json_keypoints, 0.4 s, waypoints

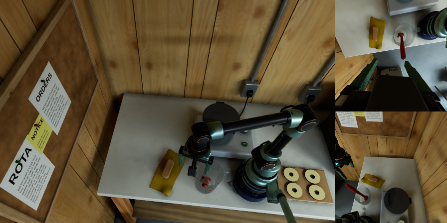R 302 86 322, -1 0 -100, -97 26 1, 80. Camera 365 428 1112, 5 -59 -81, -99 -10 1
{"arm": {"points": [303.2, 86.5, 442.1, 350.7, 73.4, 321.8, 254.0, 99.1, 322.4]}}

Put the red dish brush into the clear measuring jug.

{"arm": {"points": [305.6, 86.1, 444.4, 353.4, 73.1, 324.2, 256.7, 98.7, 324.6]}}
